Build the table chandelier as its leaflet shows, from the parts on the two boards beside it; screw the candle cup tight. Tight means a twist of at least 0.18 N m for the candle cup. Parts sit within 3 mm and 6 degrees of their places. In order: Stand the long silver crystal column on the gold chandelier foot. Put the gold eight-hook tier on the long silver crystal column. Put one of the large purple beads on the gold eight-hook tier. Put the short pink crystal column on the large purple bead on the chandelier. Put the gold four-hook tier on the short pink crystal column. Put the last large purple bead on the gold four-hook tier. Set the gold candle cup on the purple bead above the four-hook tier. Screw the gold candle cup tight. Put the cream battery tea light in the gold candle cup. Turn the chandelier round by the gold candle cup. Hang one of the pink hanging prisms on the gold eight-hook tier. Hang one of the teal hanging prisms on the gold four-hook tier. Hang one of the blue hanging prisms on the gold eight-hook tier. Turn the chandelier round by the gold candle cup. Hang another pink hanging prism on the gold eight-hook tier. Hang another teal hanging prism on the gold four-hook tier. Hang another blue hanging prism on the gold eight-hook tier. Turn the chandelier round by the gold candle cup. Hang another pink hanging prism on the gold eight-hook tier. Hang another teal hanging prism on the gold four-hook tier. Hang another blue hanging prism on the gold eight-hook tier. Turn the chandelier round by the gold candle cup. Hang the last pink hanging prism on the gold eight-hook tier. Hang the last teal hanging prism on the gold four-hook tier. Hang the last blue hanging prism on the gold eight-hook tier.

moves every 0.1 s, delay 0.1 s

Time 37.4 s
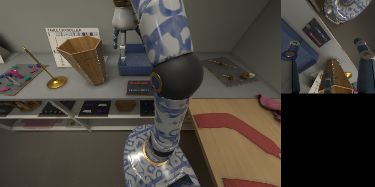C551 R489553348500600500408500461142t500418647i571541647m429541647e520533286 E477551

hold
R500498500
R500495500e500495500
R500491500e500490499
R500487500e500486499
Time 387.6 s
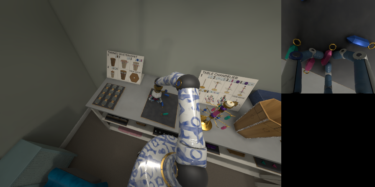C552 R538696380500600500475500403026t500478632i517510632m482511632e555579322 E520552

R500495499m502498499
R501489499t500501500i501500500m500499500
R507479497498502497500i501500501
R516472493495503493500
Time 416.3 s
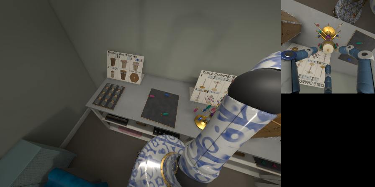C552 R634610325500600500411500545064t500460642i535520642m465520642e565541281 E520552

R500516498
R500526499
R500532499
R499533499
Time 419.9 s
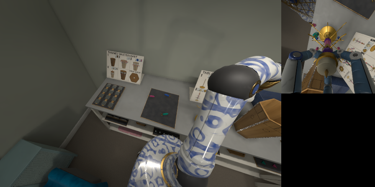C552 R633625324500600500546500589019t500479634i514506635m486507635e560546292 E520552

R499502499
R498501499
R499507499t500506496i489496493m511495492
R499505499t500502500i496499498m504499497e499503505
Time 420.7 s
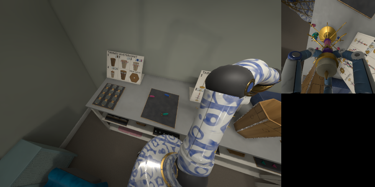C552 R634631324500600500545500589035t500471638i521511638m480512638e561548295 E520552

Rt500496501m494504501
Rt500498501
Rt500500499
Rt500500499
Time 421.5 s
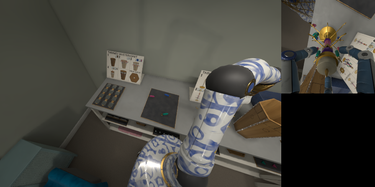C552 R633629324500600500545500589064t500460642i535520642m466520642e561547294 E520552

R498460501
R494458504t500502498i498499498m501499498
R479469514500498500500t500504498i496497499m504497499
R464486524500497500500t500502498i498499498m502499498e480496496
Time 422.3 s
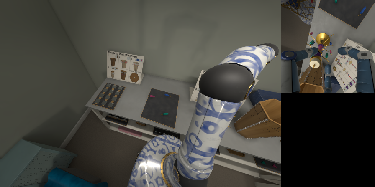C552 R615614336500600500541500591056t500463641i531518640m469518640e550542288 E520552

R456535529500496500500t500502499i497498498m503498498e479507511
R457534528501497500500t500501498i499499495m501499495e479509513
R457534529501497500500t500503496i502501500m498501500
R456535529500496501500t500501499i499500499m501500499
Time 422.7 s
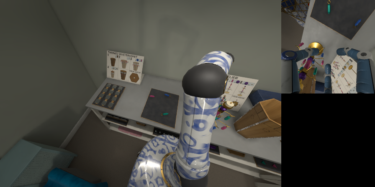C552 R596630349500600499536500593050t500466638i528516637m472516637e541545293 E520552

R457535529500496501500t500499499i500500498m500500498
R458534529501497500500t500502497i497499496m503499496
R457534529501497500500t500503496i498499497m502499497e480520517
R457535529501496500500t500502499i499499500m501499500e480523518
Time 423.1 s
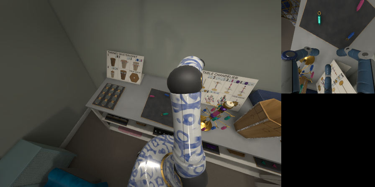C552 R577645361500600499531501595049t500467636i528516634m472516634e534552300 E520552

R457535529501496500500t500499500i500500499m500500499e481524518
R458534528501497501500t500502499i497498499m503498499e483525517
R457534528501497501500t500503499e484528517
R457534529501496500500t500504499i496498500m504498500e485531517
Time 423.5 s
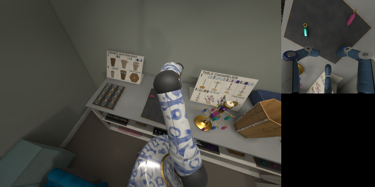C552 R558660374500600499527501596046t500468634i526515633m474515633e525564309 E520552

R457534529501496500500e486533517
R458534529501497501500t500502500i499500500m501500500e488535516
R465529525501497501500t500504499i497498498m503498498
R472523519t500502500i499499500m501499500
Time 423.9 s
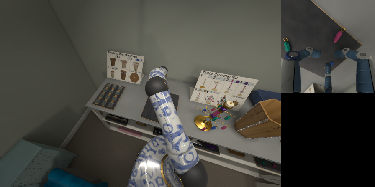C552 R539676386500600498522501598038t500472633i523513633m477513633e519578316 E520552

R482514512502498500500t500501499i497498499m502498499
R492506507t500502499i495497498m505497498
R498501503t500500501i501500500m500500501
R500500501t500500501i502501501
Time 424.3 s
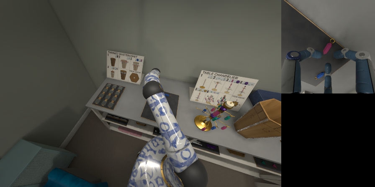C552 R530683392501600499519500598032t500475632i520511632m480511631e517587319 E520552

hold
hold
Rm499501500
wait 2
R500505500
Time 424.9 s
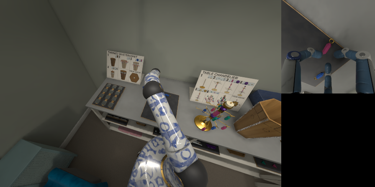C552 R530683392500600500519500598034t500475633i522512632m478512633e517587319 E520552

R501512499500501501500
R501520499
R501526499500501500500
R500523499500501500500
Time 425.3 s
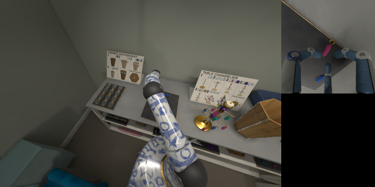C552 R530688392500600500520500598034t500475633i522512632m478513633e517589320 E520552

R500517499
R500510499
R500506500
R500502500
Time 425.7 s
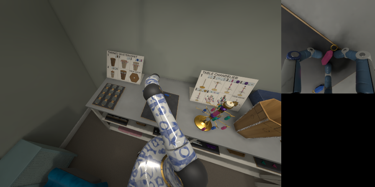C552 R530696391500600500521500598034t500475633i522512632m478513633e518594322 E520552

hold
hold
Rt500503500i498499500m502499500
Rt500505500i496498500m504498500
hold
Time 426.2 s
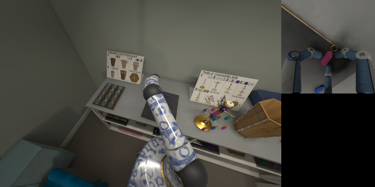C552 R530696392500600500521500598032t500476632i521512632m479512632e518594322 E520552

Rt500504500i496498500m504498500
Rt500498500i500500501m502499500
Rt500500499i498499499m502498499
Rt500502498i496497497m504497497
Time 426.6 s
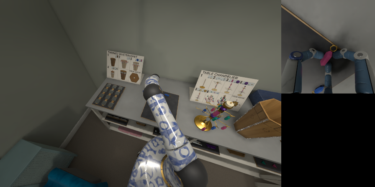C552 R530696392500600500521500598027t500478633i519511633m482511633e518594322 E520552

Rm503498498
R500497500i497498499
R500492500t500501500i500499500m499500501
R504484498498496499500
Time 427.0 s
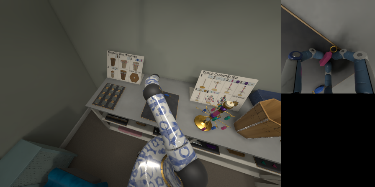C552 R530695391500600500521500598024t500479632i517510632m484509631e518594322 E520552

R510476495495490498500e501491497
R519475490491481496500t500502499i500498500
R528482484487470493500
R534488481484464492500
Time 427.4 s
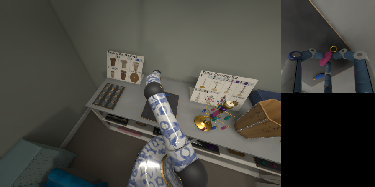C552 R537686388505599491500509600025t500479632i518510632m483510632e519590321 E520552

R536490480482462493500
R536491479480463494500
R537491479479464495500
R537491480477464497500e505507503
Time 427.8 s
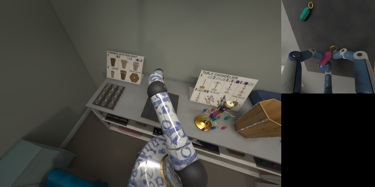C552 R552682379524593474450535579025t500479632i518510632m483510632e522590323 E520552

R537491479475465499500e504509504
R536491479473467500500e506508504
R536491479472468501500
R537491479470469502500
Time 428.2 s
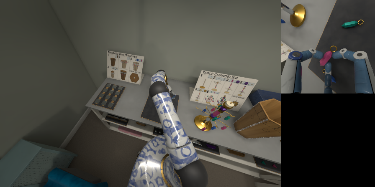C552 R569678370542581459421555528025t500479632i518510632m483510632e525592324 E520552

R537491479468471504500
R537491479467473505500
R537492479466475506500
R536492479466477506500
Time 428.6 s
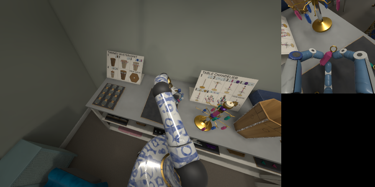C552 R585673361557562446418547467025t500479632i518510632m483510632e529594326 E520552

R536493479465479507500e506510503
R534495479468481507500e503509503
R530500479474485505500
R522502482482490503500
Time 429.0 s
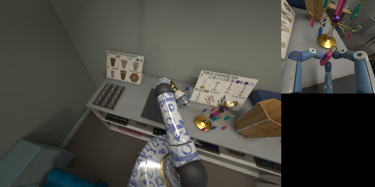C552 R601670351569540440431513429025t500479632i518510632m483510632e533597327 E520552

R512503489490495502500
R505502495
hold
hold
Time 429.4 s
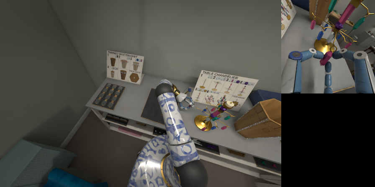C552 R606671347572534440436501423025t500479632i518510632m483510632e533598328 E520552

hold
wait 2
R502500498498500499500
R503501496495500499500
R505502492492500498500
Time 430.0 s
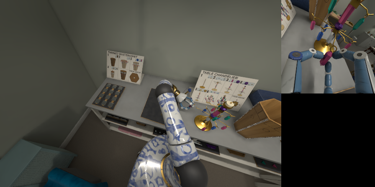C552 R607671347573532440436501423025t500479632i518510632m483510632e533599328 E520552

R507502489490500496500
R509503490490500493500
R509505492491500492500
R508506492491500491500
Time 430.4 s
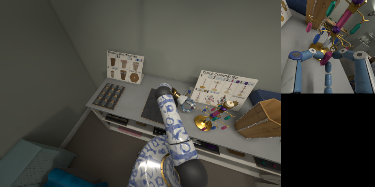C552 R610672343575518436436495424025t500479632i518510632m483510632e534605329 E520552

R507505492492500491500
R506505494494500493500
R505506496496500495500
R503505498
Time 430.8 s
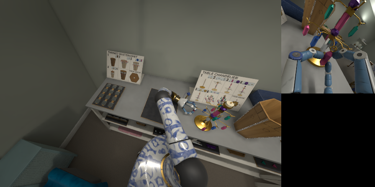C552 R613673340576503435435494424025t500479632i518510632m483510632e535616330 E520552

R501503499
hold
hold
hold
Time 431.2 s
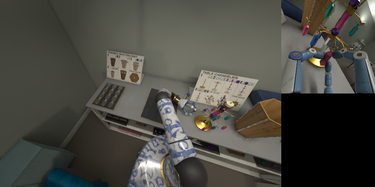C552 R613675339576501435435494425025t500479632i518510632m483510632e536618330 E520552

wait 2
Rt500501500i499499499
Rt500500499i499500500
Rt500499500i501501500m499501500
Rt500498500i502501500m498501500
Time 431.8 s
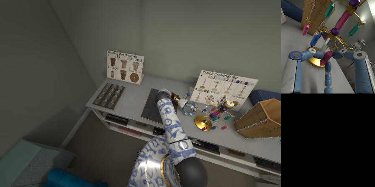C552 R613675339576501435435494424026t500478632i518511633m483510632e536618330 E520552

Rt500497500i503501500m497502500
Rt500497500i503501500m497502500
Rt500493500i506504500m493504500
hold
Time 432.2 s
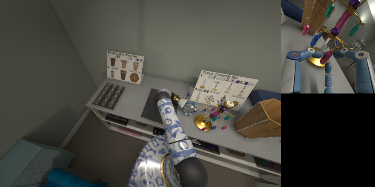C552 R613675339576501435435494424032t500475632i521512633m480512632e536618330 E520552

hold
Ri502501500
R499500501m499500501
R496500503
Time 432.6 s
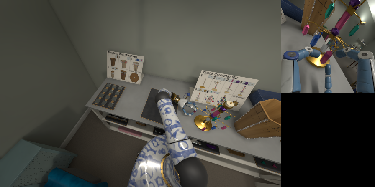C552 R613675339576501435435494424043t500470632i525515633m475515632e536618330 E520552

R492499507
R483494514501500499500
R475491519505501499500
R472494514518504498500i498498499m503499499
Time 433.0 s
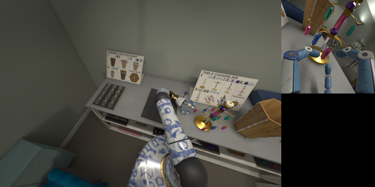C552 R608673344576502435435496424044t500470632i526515633m474515633e535619330 E520552

R474498505532508496500i497498499m503498499e487472497
R475501499538510495500t500499501i499500500m501500500e483464495
R475503498539511495500t500501500i498499499m502499499e481461492
R475503498539513495500t500501500i500500501m499500500
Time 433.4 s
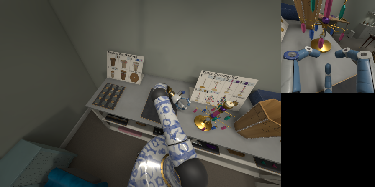C552 R596674346569529434428533439041t500469633i524514632m476514632e529609328 E520552

R476502497538515496500t500503500m500500501
R476503497537518497500t500502500i499500500m501499500
R476503497536521498500t500503499i498499499m503499499
R476503497534523500500t500501500m501499500
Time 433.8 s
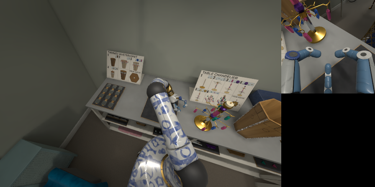C552 R585677345557561444422560486039t500472632i523514632m477513633e522591323 E520552

R476503497532525502500t500502499i498498499m502499499e493467482
R476503497530527503500t500500501i499500500m501500500
R476503497529528504500t500501500i498499500m502499500
R477504497527530506500i500500501m501500500
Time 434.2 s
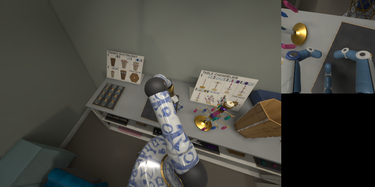C552 R574679344537585462427552544035t500473632i521512632m479512632e519576315 E520552

R477504496524532508500t500501500i501500501m499500501
R478504496522532510500
R479504496521531510500e513475484
R482503497517526509500e511480486
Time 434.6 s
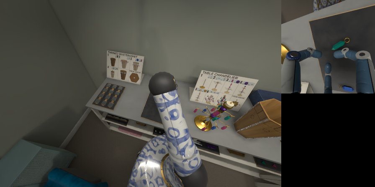C552 R563681343512598484455520587034t500474632i522512633m479512633e522564307 E520552

R485503498513521507500
R491502498509513505500
R496500499505506503500
hold
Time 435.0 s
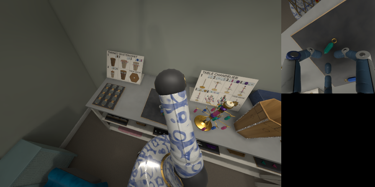C552 R557682343501600499479501598035t500474632i522512633m478512633e526557302 E520552

hold
hold
R500500499
hold
R500500500
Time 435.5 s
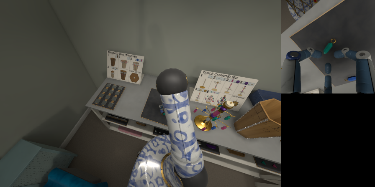C552 R557682343501600500480500598035t500474632i522512633m478512633e527556302 E520552

hold
hold
R500506500500501500500
R500513500500503500500
R500521501500504501500
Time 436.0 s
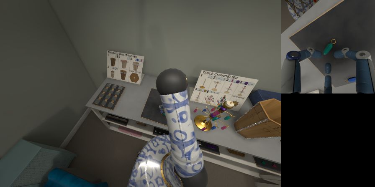C552 R557684343501600500481500598035t500474632i522512633m478512633e527557303 E520552

R499526502500504501500
R500524501
R500517500500501500500
R500510500
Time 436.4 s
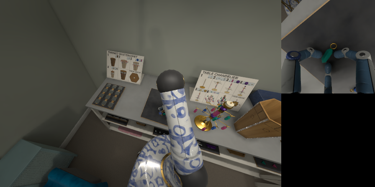C552 R556694343500600499485501599035t500474632i522512633m478512633e529563309 E520552

R500506500
hold
hold
R500502499500500500500t500505501i496498501m504498501
hold
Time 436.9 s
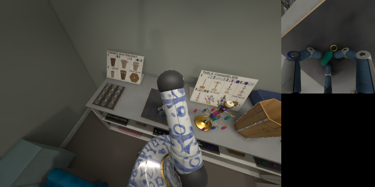C552 R556696343500600500486500599034t500474632i522512632m478512632e530564311 E520552

hold
Rt500503500i496498500m504498500
Rt500498500i496498500m502499500
Ri498499500m499500500
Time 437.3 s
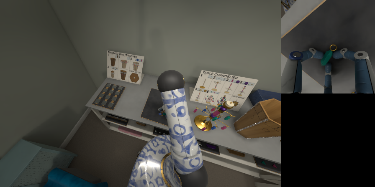C552 R556696343500600500486500599027t500479633i519511632m482511633e530564311 E520552

Rt500501499i499499499m502498499
R500499500t500503499i498499499m504498498
R500494500t500502499i499499499m503498499
R503484500499497499500t500502500m501499500
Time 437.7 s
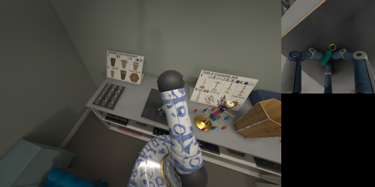C552 R556696343500600500486500599025t500478632i517510632m483510632e530564311 E520552

R508471500496491498500i501500500e487490488
R515466501491481495500e484494490
R522469502486471492500m501498499e486501496
R528472502482465490500e489507502
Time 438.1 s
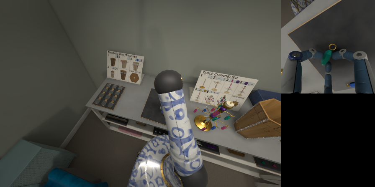C552 R560686343504600494471507596024t500479633i517510632m483510632e526561306 E520552

R530473502480464491500e492509505
R530473502479464492500
R530474502477464493500
R531474502474466495500
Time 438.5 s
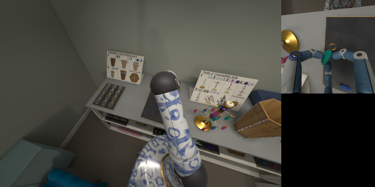C552 R573674343525594475430535563024t500479633i517510632m483510632e523563307 E520552

R531474502472467497500
R531474502471468499500e504514512
R530475501469470500500
R530475501467472501500
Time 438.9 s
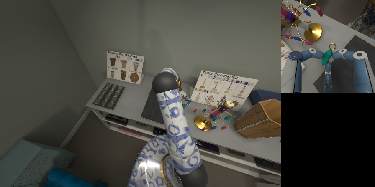C552 R587662344545579458414551505024t500479633i517510632m483510632e525567312 E520552

R531475502466474503500
R531475501465476504500
R531477499464478504500
R530483495467481504500e506514509
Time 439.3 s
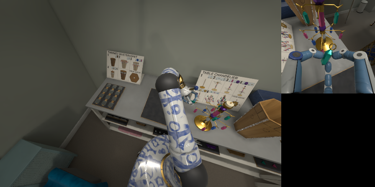C552 R601650344562557445422535449024t500479633i517510632m483510632e530573317 E520552

R528491489472485503500
R522497488480490502500
R514500491489495501500
R506501496495498500500
